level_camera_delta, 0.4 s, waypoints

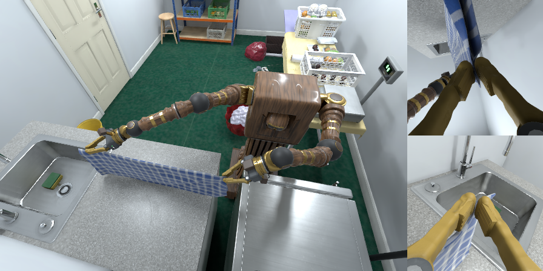R -512 642 432, -91 20 -35, -36 0 93, 2. L 60 654 296, -86 50 -10, 11 0 -99, 3. Camera 1796, -3 79 61, 100 4 0

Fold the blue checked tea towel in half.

R510539540498507501503 L510541538499507501497
